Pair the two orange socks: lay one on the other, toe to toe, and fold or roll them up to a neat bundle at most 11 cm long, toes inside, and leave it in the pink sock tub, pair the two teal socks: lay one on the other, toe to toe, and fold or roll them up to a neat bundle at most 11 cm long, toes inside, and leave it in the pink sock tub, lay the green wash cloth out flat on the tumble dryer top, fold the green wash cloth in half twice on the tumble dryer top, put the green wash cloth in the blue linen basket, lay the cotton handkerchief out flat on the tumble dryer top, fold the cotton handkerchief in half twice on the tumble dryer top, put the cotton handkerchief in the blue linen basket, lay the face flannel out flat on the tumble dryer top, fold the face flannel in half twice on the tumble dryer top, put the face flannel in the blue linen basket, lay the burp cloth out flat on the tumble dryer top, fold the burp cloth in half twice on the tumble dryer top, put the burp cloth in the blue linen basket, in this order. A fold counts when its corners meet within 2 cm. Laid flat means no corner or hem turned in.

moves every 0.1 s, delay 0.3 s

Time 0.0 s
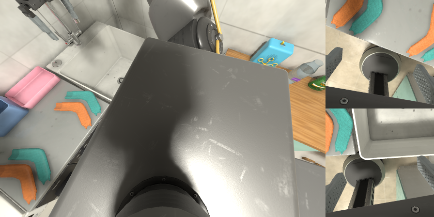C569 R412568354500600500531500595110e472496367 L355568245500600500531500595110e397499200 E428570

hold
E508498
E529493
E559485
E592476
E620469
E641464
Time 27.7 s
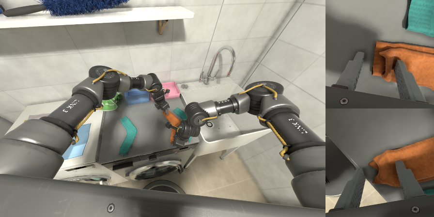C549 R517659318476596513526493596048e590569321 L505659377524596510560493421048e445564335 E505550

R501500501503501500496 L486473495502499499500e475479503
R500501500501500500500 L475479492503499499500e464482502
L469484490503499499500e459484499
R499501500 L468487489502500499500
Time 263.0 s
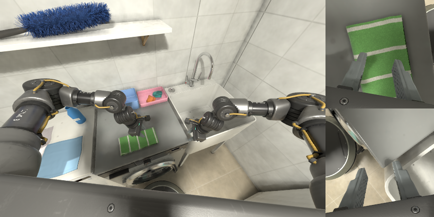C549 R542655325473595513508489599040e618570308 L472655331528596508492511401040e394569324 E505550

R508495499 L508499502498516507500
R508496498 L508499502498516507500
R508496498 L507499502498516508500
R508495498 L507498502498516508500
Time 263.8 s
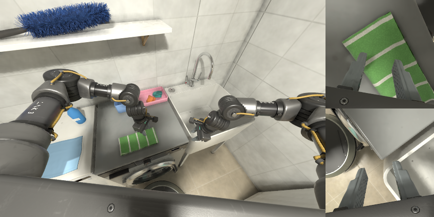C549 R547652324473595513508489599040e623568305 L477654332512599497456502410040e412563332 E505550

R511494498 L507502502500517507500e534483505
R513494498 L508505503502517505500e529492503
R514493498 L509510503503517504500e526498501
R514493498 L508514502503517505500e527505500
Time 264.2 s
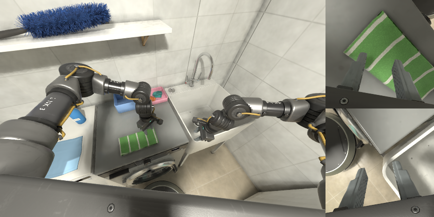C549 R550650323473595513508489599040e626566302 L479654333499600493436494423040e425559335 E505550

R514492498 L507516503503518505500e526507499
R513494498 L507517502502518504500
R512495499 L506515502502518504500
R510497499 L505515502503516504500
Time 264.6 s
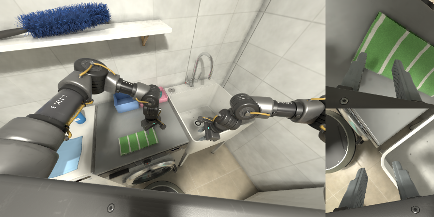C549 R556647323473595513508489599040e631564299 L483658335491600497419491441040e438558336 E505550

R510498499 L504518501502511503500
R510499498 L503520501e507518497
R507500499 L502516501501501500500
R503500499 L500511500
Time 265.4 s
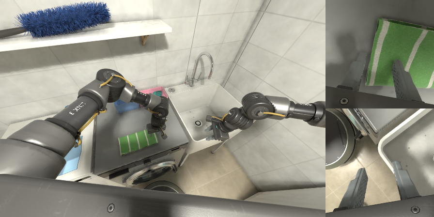C549 R564645322473595513508489599040e638561292 L486671336484598505407486467040e449567334 E505550

L500502500
L500503500
L499506500
L499507500
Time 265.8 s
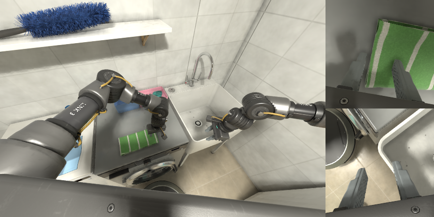C549 R565645322473595513508489599040e638561292 L486672336484599505407486467040e449567334 E505550

L500507500
L500505500
hold
hold
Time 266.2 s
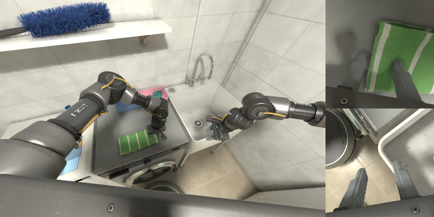C549 R565645322473595513508489599040e638561292 L486674336484599505407486467041e450569334 E505550

L499502499500500500497
hold
L498501499
L497501499499500500497
L496501499
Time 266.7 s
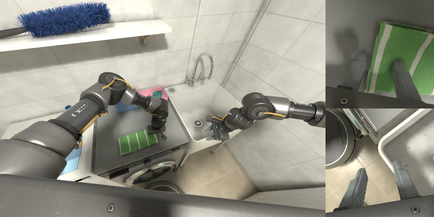C549 R565645322473595513508489599040e638562292 L486675336484599506407487467041e450570334 E505550

L496501499500500500497
L497500499
L497500498500500500497
hold
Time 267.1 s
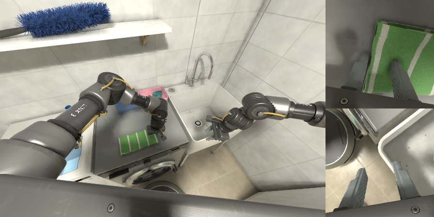C549 R565645322473595513508489599040e638561292 L486675336484599505407486467035e449570334 E505550

L498501499500500500497
L497500499
L497500499500500500497
L497500499
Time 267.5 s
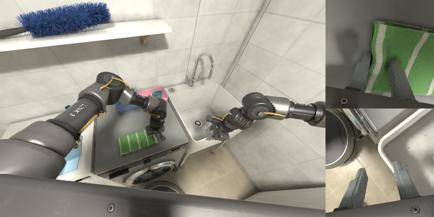C549 R565645322473595513508489599040e638561292 L484675335484599505407486467029e448569334 E505550

L498500499500500500497
L497500499
L498501500500500500497
L498501500
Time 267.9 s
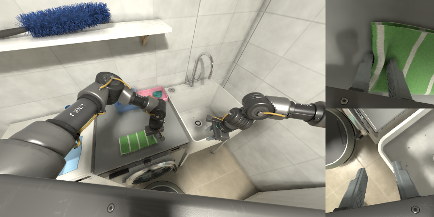C549 R565645322473595513508489599040e638561292 L484675335484599505407486467023e447569334 E505550

L499500500500500500497
hold
L500501500500500500497
hold
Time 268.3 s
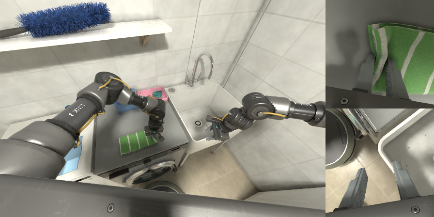C549 R565645322473595513508489599040e638561292 L483675335484599505407486467017e446569334 E505550

L500501500500500500497
hold
L500501500500500500497
hold
hold
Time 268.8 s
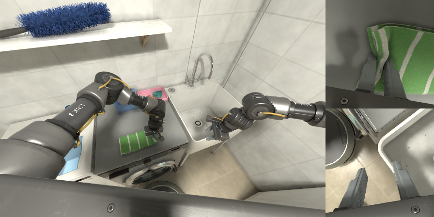C549 R565645322473595513508489599040e638561292 L483675335483598505407486467012e446569334 E505550

L500500500
hold
L500501500500500500497
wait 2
L500498500501500499500
L499494500501500497500
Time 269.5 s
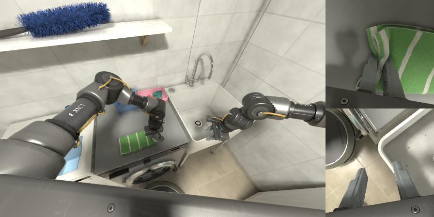C549 R565645322473595513508489599040e638561292 L483674334483598505407486467010e446569334 E505550

L497488500501500496500
L496483499501500495500
L494481497502500494497
L491480496503500492500
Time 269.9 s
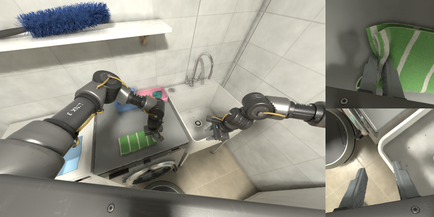C549 R564645322473595513508489599040e638561292 L482673334485599506406488467009e445568334 E505550

L489482496503500492500
L487484496502500492500
L485485495502500492500
L484486494503500492500
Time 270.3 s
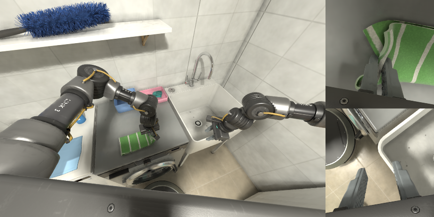C549 R564645322473595513508489599040e638561292 L479665333495599510406498467008e434563336 E505550

L483488494503500492500
L483490494502500492500e461494491
L482491493502500493500
L481492493502500493500
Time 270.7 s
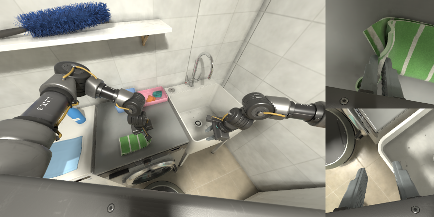C549 R565645322473595513508489599040e638561292 L473658331506599513406510467008e419559334 E505550

L480493493502500493500
L480494493502500493500
L480496492503500493500
L481498492503500493500
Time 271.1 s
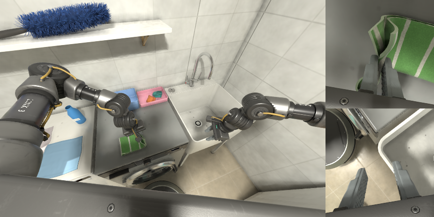C549 R565645322473595513508489599040e638562292 L465655328516597517408521468008e403558330 E505550

L480500493503500493500
L480502493502500492500
L481504493502500492500
L480505492502500492500
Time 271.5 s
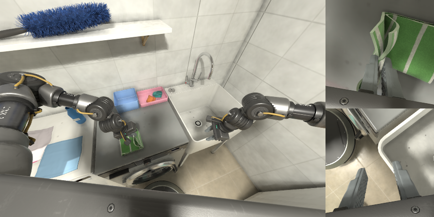C549 R565645322473595513508489599040e638562292 L457654325526594520410531469008e385560321 E505550

L481506492503500492500
L481506493503500492500
L483508494503500492500
L484511495503500491500
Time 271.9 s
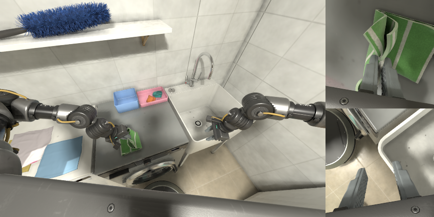C549 R565645322473595513508489599040e638562292 L449655322536591523414541470008e368565306 E505550

R500500500 L486515495503500491500
L488517496503500492500
L491518496503500493500
L494517497502500494500
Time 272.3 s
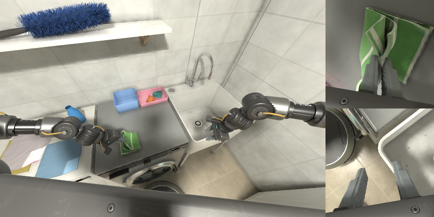C549 R565645322473595513508489599040e638562292 L442659320546585527420552472008e357568290 E505550

L496514499501500496500
L499509500501500498500
L500505500
hold
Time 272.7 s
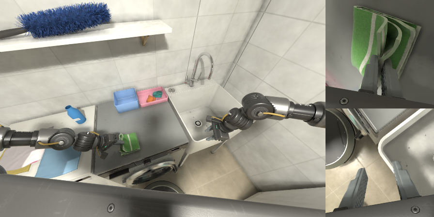C549 R565645322473595513508489599040e638562292 L438667318553579529425560474008e354572282 E505550

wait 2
L500499500500500500497
L499499500500500501514
L498498499499500503507e501495505
L497498499498500505514
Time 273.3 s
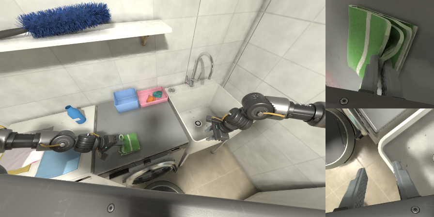C549 R565645322473595513508489599040e638562292 L438669318554579530425561474008e354574281 E505550

L496498498498500506500
L494499498498500507521
L493500497497500508500
L492500497496500509508
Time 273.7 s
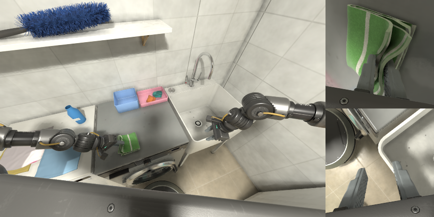C549 R565645322473595513508489599040e638562292 L437668318551581529423558473014e354572283 E505550

L491500496496500510500
L491500497496500511500
L491500497496500510500
L492499497497500509503
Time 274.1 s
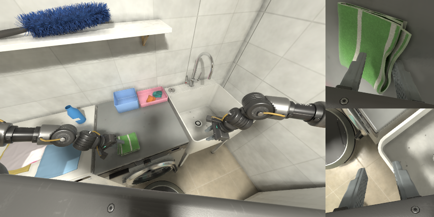C549 R565645322473595513508489599040e638562292 L434668317541587525417548471043e355570286 E505550

L494499498498500508500
L496499499499500505500
L498500499499500502500
hold
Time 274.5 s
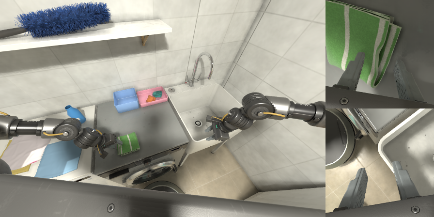C549 R565645322473595513508489599040e638561292 L430667315529593521411534469046e357568290 E505550

L500500500
hold
hold
hold
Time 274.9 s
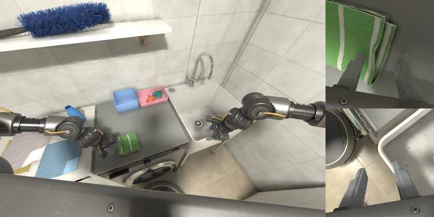C549 R565645322473595513508489599040e638562292 L429667315524595520410530468046e359568293 E505550

L501500499500500500504
L503501497500500499514
L506502494501500497500
L507502492502500496512
L509502491502500495500
L510503491501500495506
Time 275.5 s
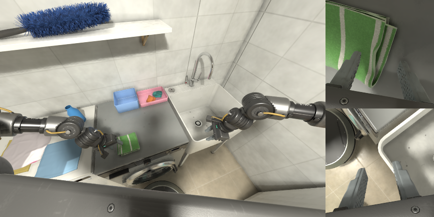C549 R565645322473595513508489599040e638562292 L430667315525595520410531468060e359568293 E505550

L510504492501500496500
L509504494501500497503
L507503496501500497500
L505502497501500498500
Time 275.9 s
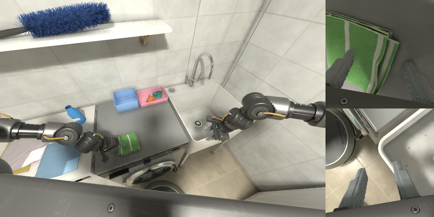C549 R565645322473595513508489599040e638562292 L434669311531592522412537469075e358571290 E505550

L503501498
L504500500
L505500502
L506501503
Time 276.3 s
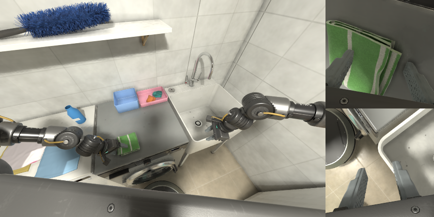C549 R565645322473595513508489599040e638562292 L437670309534591523414540469078e357573289 E505550

L507500503
L507500502
L507500502
L506500502
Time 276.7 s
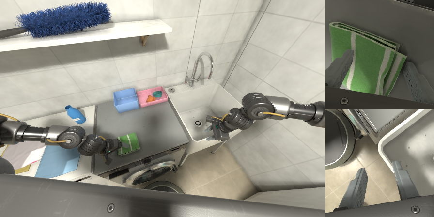C549 R565645322473595513508489599040e638561292 L439670310534591523414540469078e359574290 E505550

L505500502
L504500502
L500500500
L496499499
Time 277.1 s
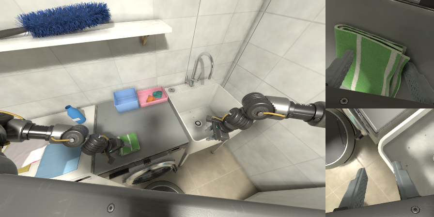C549 R565645322473595513508489599040e638562292 L442670311534591523414540469078e361575293 E505550

L491499498e494494494
L488498500500500500495e493492493
L486497504499500503500
L487496507498500506494
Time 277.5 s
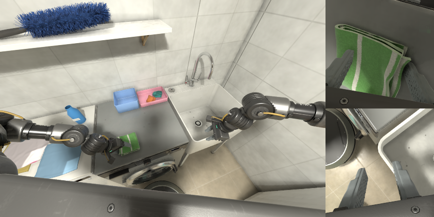C549 R564645322473595513508489599040e638562292 L441670311534591523414540469078e361575293 E505550

L489495510498500506500
L491496510498500505500
L493497508
L495498505499500502500
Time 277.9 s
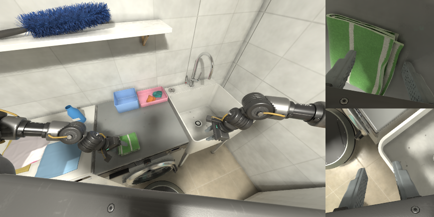C549 R565645322473595513508489599040e638562292 L436669313530593522412535469071e360571293 E505550

hold
L499499500500500501503
hold
L500500500
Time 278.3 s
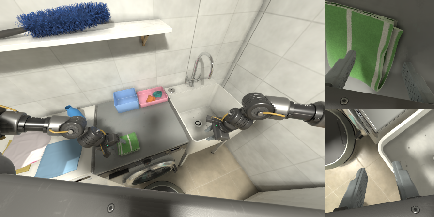C549 R565645322473595513508489599040e638562292 L433668316526595520410531468071e361569295 E505550

L500500500500500500496
hold
hold
L500500497500500500497
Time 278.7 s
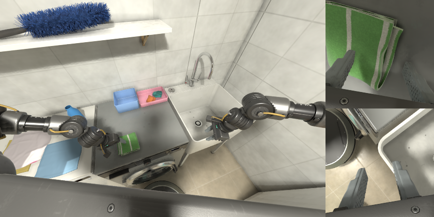C549 R564645322473595513508489599040e638562292 L433667316525595520410531468074e361569295 E505550

L499500494500500501495
L498500490499500503500
L497501486499500504496
L497501483498500505500
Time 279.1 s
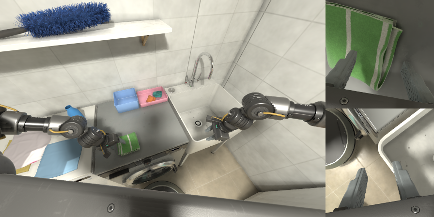C549 R565645322473595513508489599040e638562292 L433667315525595520410531468065e361569295 E505550

L496501482498500505496
L497503483498500505500
L498506484498500505500
L499510489
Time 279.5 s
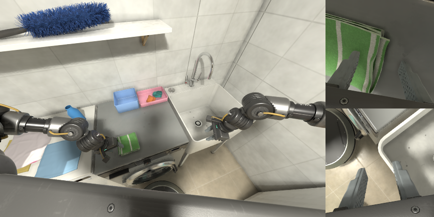C549 R565645322473595513508489599040e638562292 L431668309519596518409524468057e362569296 E505550

L500512494e503507502
L499511498
L500507499500500500503
L500504500
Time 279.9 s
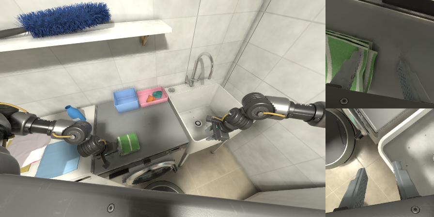C549 R564645322473595513508489599040e638562292 L431671304514598516407519467057e364572299 E505550

hold
L500500500500500500496
hold
hold
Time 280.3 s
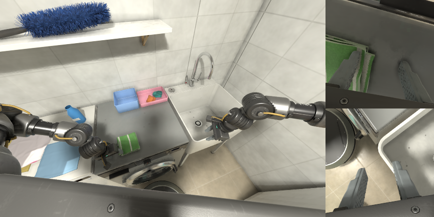C549 R565645322473595513508489599040e638561292 L431674303514598516407519467060e365573299 E505550

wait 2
L500498500
L500495501
L500490502
L500488504
